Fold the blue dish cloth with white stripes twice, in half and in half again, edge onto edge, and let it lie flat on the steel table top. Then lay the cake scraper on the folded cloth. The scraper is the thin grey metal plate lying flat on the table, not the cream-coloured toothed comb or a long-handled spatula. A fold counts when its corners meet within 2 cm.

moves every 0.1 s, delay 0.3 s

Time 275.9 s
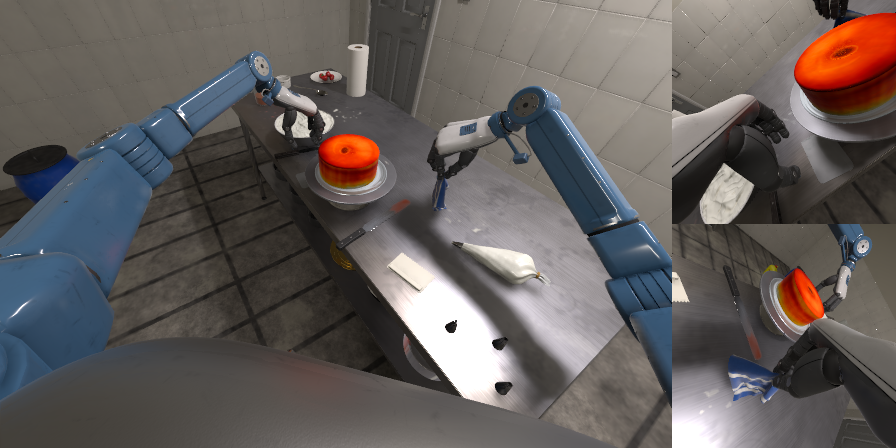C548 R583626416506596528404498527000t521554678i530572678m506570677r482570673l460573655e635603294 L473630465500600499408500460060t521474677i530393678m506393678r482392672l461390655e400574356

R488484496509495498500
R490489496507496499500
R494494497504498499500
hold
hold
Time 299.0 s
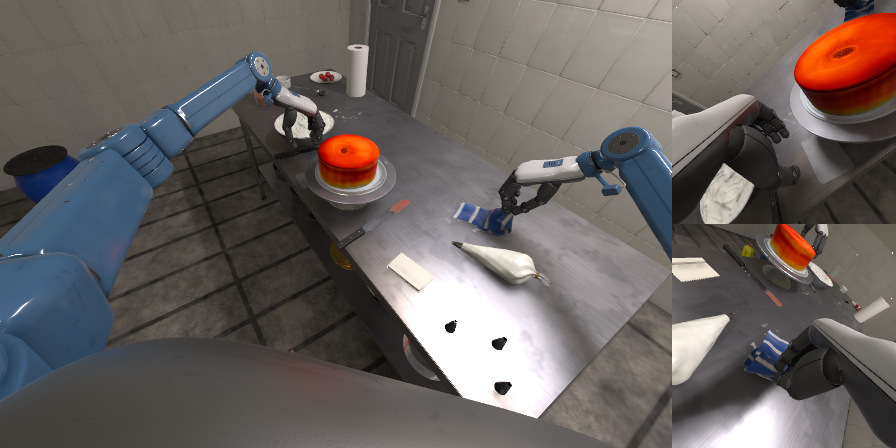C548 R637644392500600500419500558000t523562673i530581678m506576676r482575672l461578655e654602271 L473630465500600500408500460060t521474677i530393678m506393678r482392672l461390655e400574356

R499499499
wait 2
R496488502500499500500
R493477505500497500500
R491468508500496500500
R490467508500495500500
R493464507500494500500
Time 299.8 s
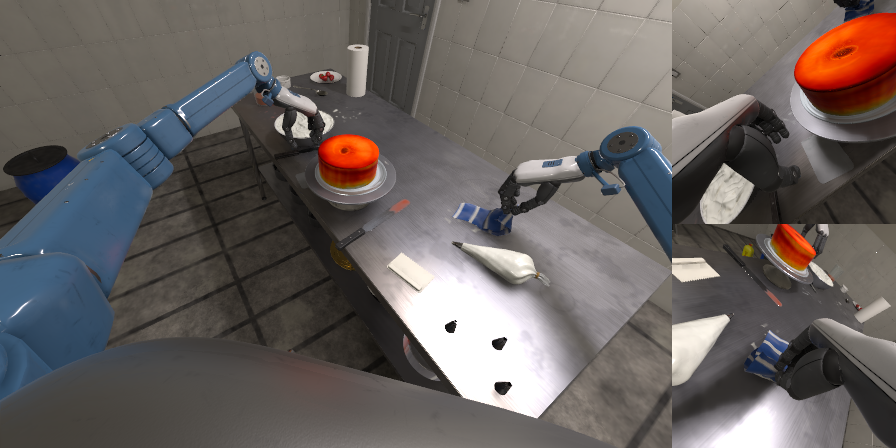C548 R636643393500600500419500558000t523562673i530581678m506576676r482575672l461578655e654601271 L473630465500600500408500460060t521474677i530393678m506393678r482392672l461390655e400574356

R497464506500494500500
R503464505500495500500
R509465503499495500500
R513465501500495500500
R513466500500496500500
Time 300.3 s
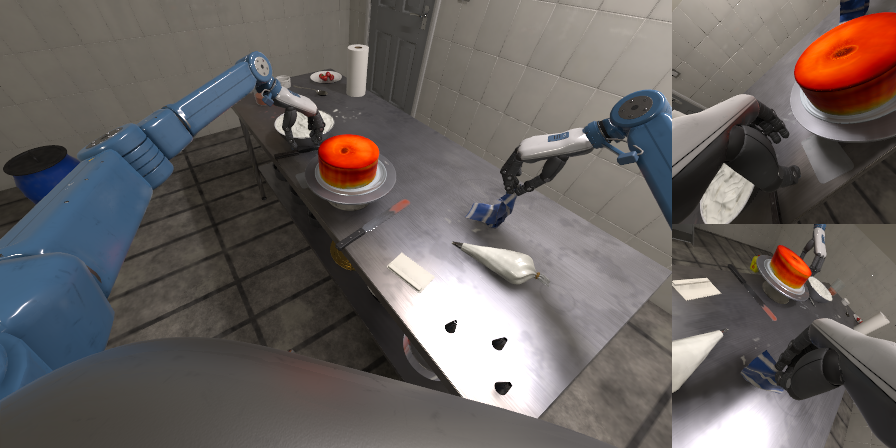C548 R633626397500600500413500550000t523562673i530581678m506576676r482575672l461578655e652594280 L473630465500600500408500460060t521474677i530393678m506393678r482392672l461390655e400574356

R512470500500496500500
R510476500499497500500
R506486499
R502494499500499499500
hold
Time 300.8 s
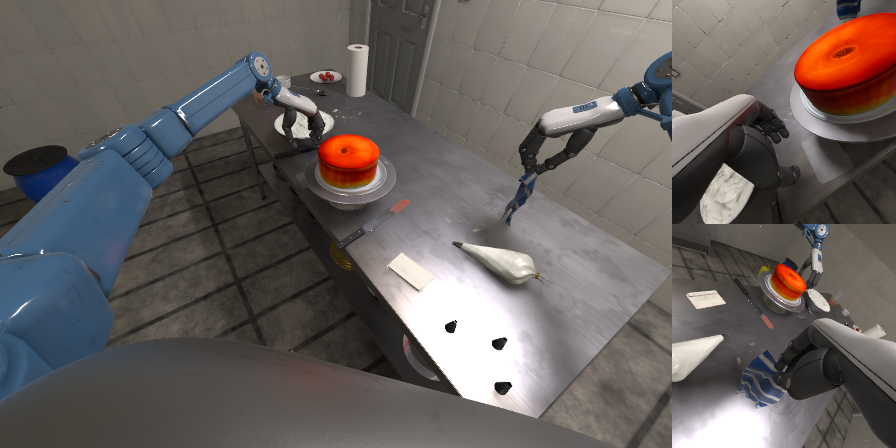C548 R639609399499600500409499542000t523563673i530581678m506576676r482575672l461578655e651583287 L473630465500600500408500460060t521474677i530393678m506393678r482392672l461390655e400574356

hold
hold
hold
hold
hold
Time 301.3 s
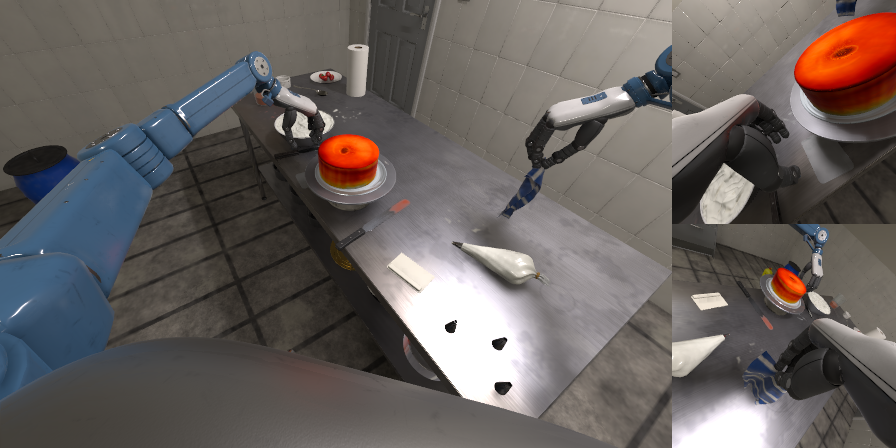C548 R641605399500600500409500540000t523563673i530581678m506576676r482575672l461578655e651581289 L473630465500600500408500460060t521474677i530393678m506393678r482392672l461390655e400574356

hold
hold
hold
hold
hold
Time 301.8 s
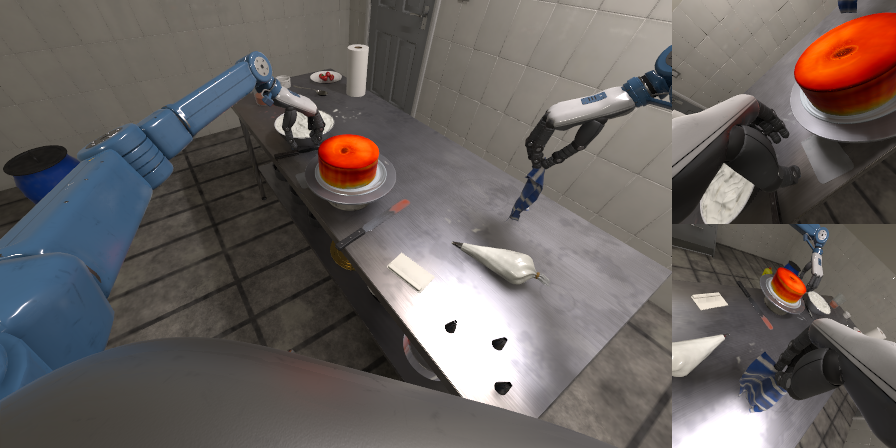C548 R641605399500600500409500541000t523563673i530581678m506576676r482575672l461578655e651581289 L473630465500600500408500460060t521474677i530393678m506393678r482392672l461390655e400574356

hold
hold
hold
hold
hold
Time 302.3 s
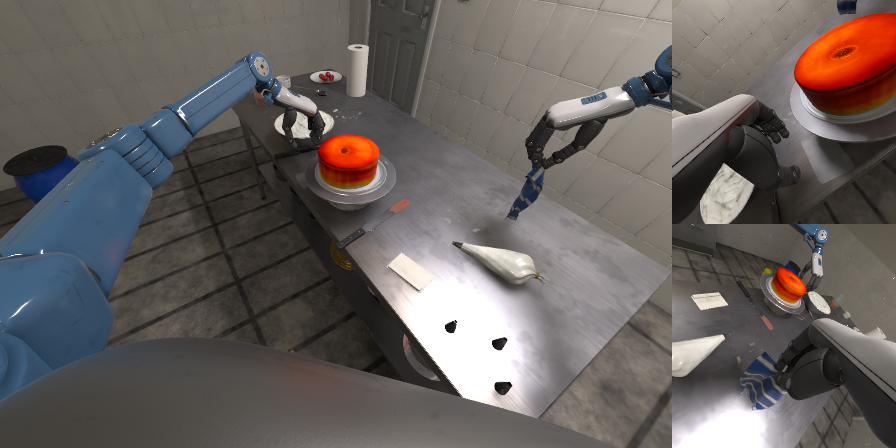C548 R641605399500600500409500541000t523563673i530581678m506576676r482575672l461578655e651581289 L473630465500600500408500460060t521474677i530393678m506393678r482392672l461390655e400574356

hold
hold
hold
hold
hold
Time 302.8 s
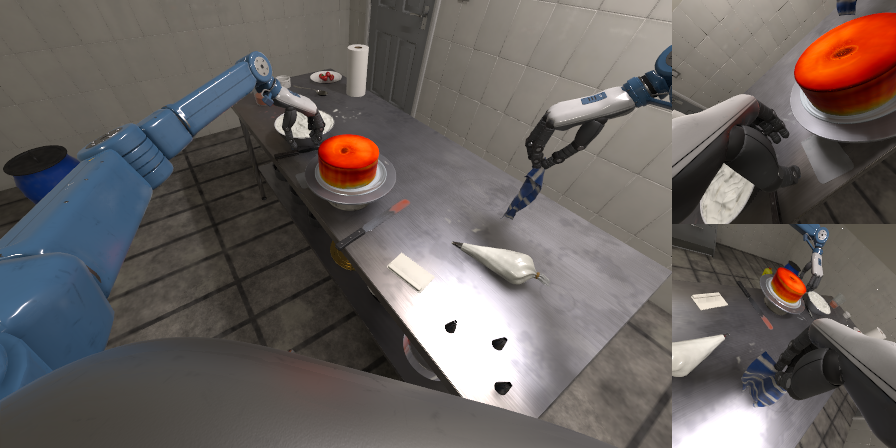C548 R641605399500600500409500541000t523563673i530581678m506576676r482575672l461578655e651581289 L473630465500600500408500460060t521474677i530393678m506393678r482392672l461390655e400574356

hold
R492503501499498497500
R485506503498497494500e490496514
R478509506497495492500e487494517
R476510507497495491500
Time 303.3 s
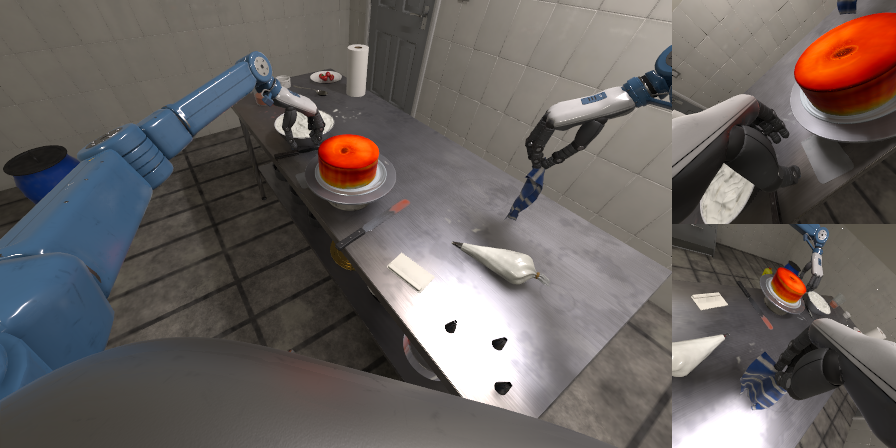C548 R641605399500600500409500541000t523563673i530581678m506576676r482575672l461578655e651581289 L473630465500600500408500460060t521474677i530393678m506393678r482392672l461390655e400574356

R472514508497496491500
R470517508497497492500
R469519509498498493500
R469519509498500494500
R470521508499500495500
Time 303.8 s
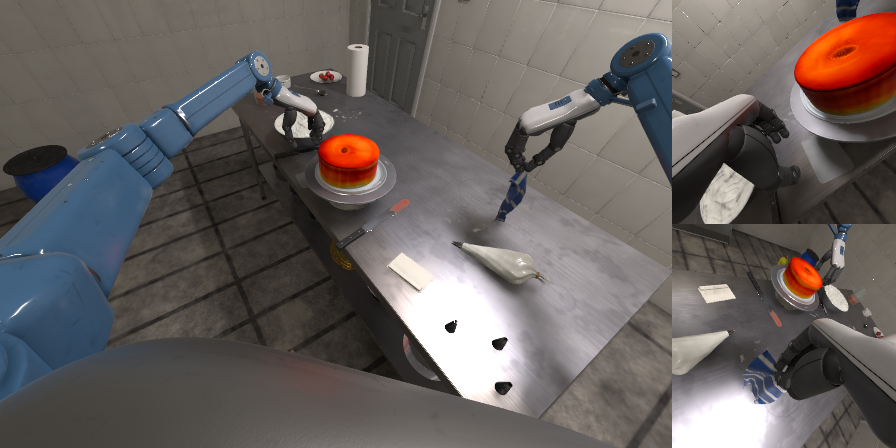C548 R631611402514599495407515534000t523563673i530581678m506576676r482575672l461578655e646580295 L473630465500600500408500460060t521474677i530393678m506393678r482392672l461390655e400574356

R471522508500500497500
R473523507500500498500
R473523508
R474524507
R474525507
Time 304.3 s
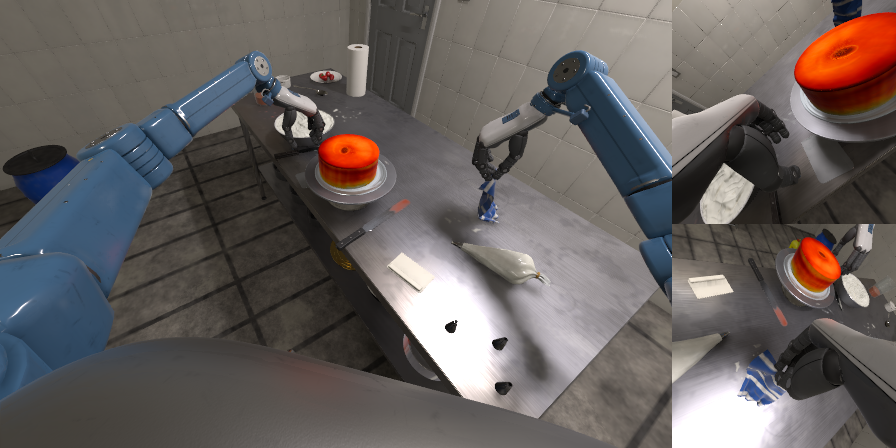C548 R616623407524597491409526532000t523563673i530581678m506576676r482575672l461578655e638584301 L473630465500600499408500460060t521474677i530393678m506393678r482392672l461390655e400574356

R476525507501500501500
R476524507502500502500
R478525506502500503500
R478525505502500503500e485510506
R480523505502500504500
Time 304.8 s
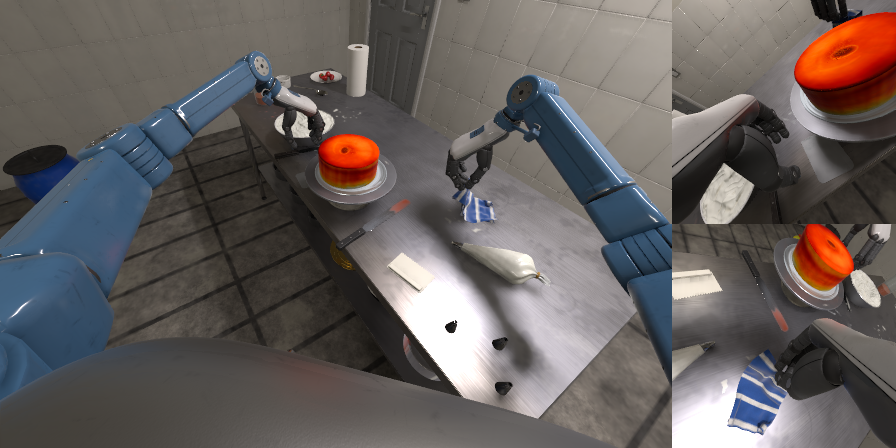C548 R602636412525596491409526532000t523563673i530581678m506576676r482575672l461578655e630590305 L473630465500600500408500460060t521474677i530393678m506393678r482392672l461390655e400574356

R481522505503500505500
R484520504503500506500
R488515503503500506500
R493508501
hold
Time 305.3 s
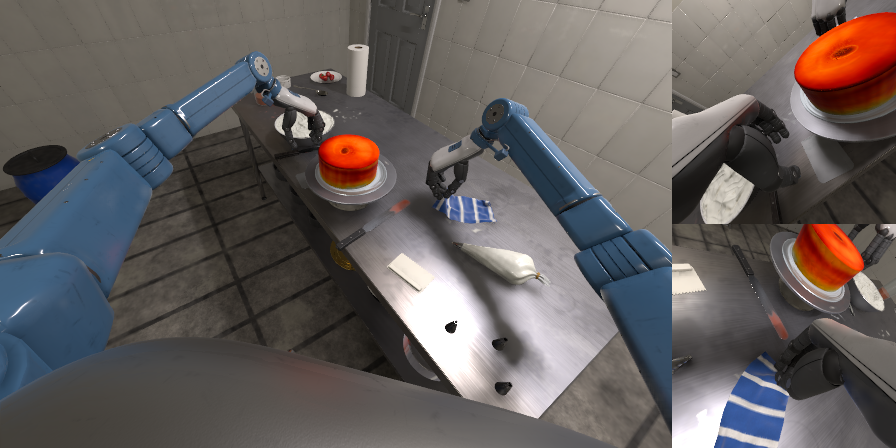C548 R591650416519598493408520532000t523563673i530581678m506576676r482575672l461578655e624597307 L473630465500600500408500460060t521474677i530393678m506393678r482392672l461390655e400574356

hold
R501499498
hold
hold
R501498498
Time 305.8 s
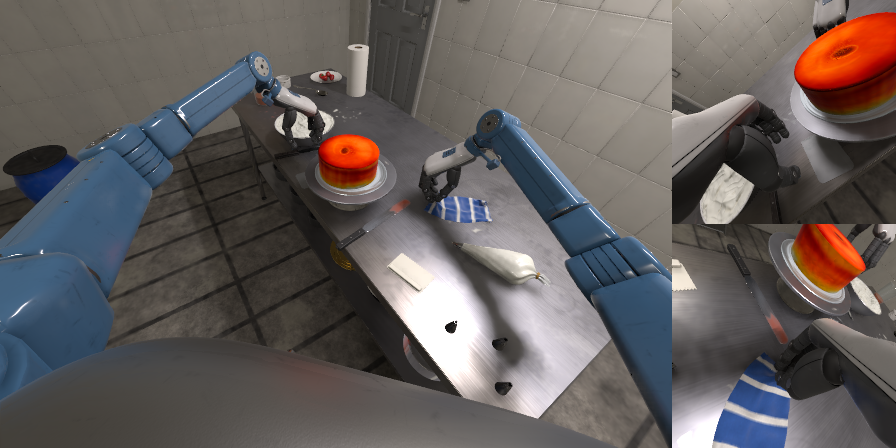C548 R587654417514599495407515533000t523563673i530581678m506576676r482575672l461578655e623600306 L473630465500600500408500460060t521474677i530393678m506393678r482392672l461390655e400574356

hold
hold
R501499498
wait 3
Rt501512496i499488496m500499500r500501500l500501500
Rt500501499i499495498m500504501r500506500l500506500
Rt499488502i500503499m500509501r500511500l500509500
Rt499484503i500505500m500510502r500511500l500510500
Rt499485503i500507501m500507501l500507500
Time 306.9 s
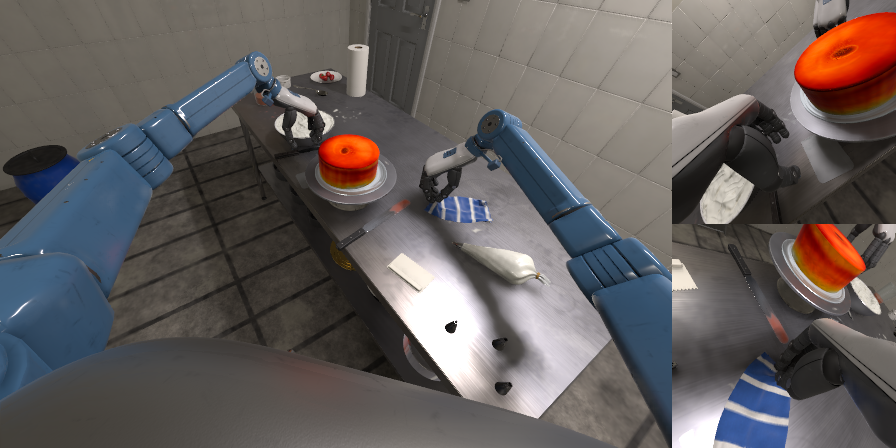C548 R587654417514599495407514533000t523563674i530582678m506576676r482575672l461578655e623600306 L473630465500600500408500460060t521474677i530393678m506393678r482392672l461390655e400574356

Rt500493502i500503501
Rt500498500i500501500
hold
hold
hold
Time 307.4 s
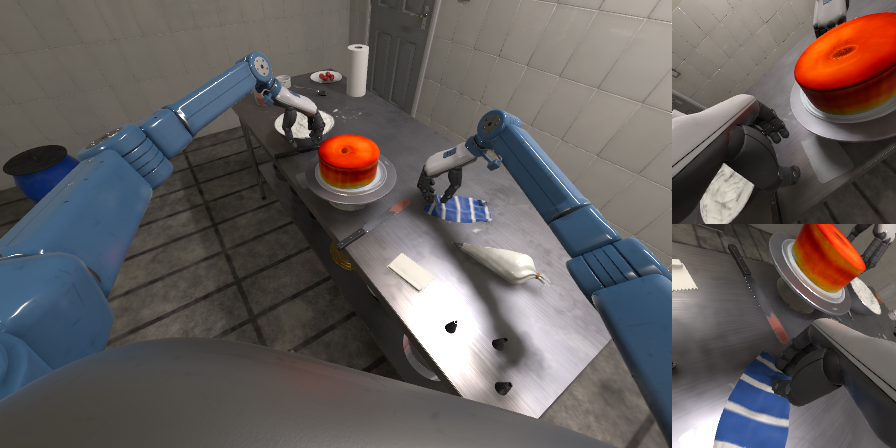C548 R587654417514599495407514533021t521545677i530587678m506587678r482588672l461591655e623600306 L473630465500600500408500460060t521474677i530393678m506393678r482392672l461390655e400574356

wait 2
R500493499
R499481499
R501472499500502501500
R505471498501506501500
R510478496501510501500
R513487495501513501500
R515495495501515502500
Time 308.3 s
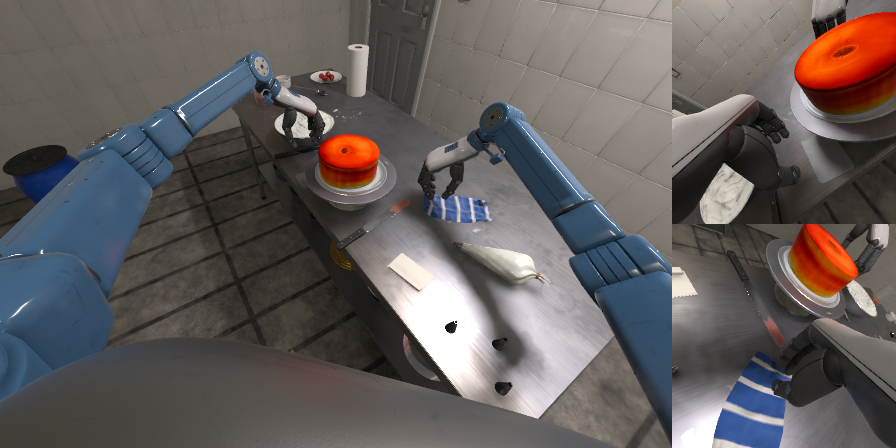C548 R587648417513599495407514534020t521546676i530587678m506587678r482588672l461591655e624598306 L473630465500600499408500460060t521474677i530393678m506393678r482392672l461390655e400574356

R517499495502516502500
R517500494502516501500
R516500493502516501500e514505485
R516499494502516501500
R516500494502516502500
